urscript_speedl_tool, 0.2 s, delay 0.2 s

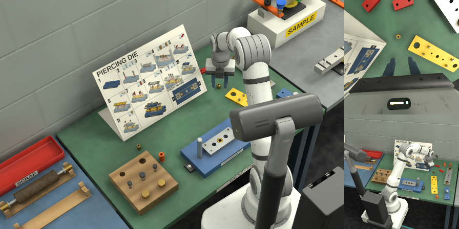R 120 1469 1395, 0 100 0, 99 0 -13, 36. Base. Camera 1556, -4 76 65, 100 5 0

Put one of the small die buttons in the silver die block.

speedl(in_tool([0.069, -0.015, 0.025, 0.00, 0.00, 0.21]), a=5)
rq_move(172)
set_base([0.000, 0.000, 0.00])
